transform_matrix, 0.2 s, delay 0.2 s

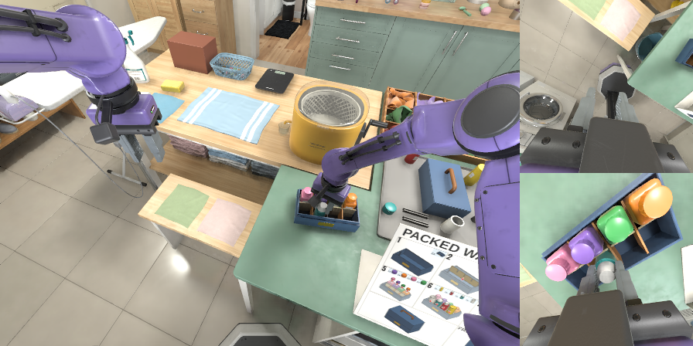R 502 -201 87, 0 0 -100, -55 -83 0, 29. L 449 226 390, 0 -1 -100, 0 -100 1, 35. Base. Head 0 52. Camera 126 0 740, 62 0 -79, 0 -100 0
right matrix: 0.832 -0.554 -0.002 0.502 -0.554 -0.832 0.001 -0.201 -0.002 0.000 -1.000 0.087; gripper: 0.029
left matrix: 1.000 0.004 -0.001 0.449 0.004 -1.000 -0.007 0.226 -0.001 0.007 -1.000 0.390; gripper: 0.035
base: 0.000 0.000 0.000
head: 0.000 0.907

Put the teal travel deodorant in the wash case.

right matrix: 0.832 -0.555 -0.001 0.502 -0.555 -0.832 0.002 -0.201 -0.002 -0.001 -1.000 0.076; gripper: 0.019
left matrix: 1.000 0.004 -0.001 0.449 0.004 -1.000 -0.007 0.226 -0.001 0.007 -1.000 0.391
base: 0.000 0.000 0.001
head: 0.002 0.908
